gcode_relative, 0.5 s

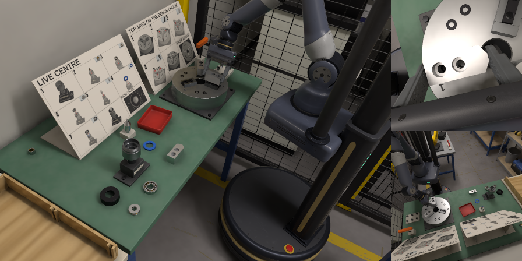R 427 197 127, -13 45 -88, 96 28 0, 76. Base. Camera -291 1123 863, 47 -57 -67, -70 -71 11

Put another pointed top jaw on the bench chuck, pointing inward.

G91 G1 X-1.1 Y-0.4 Z-5.1 A0.1 B0.2 C0.0 S63.9
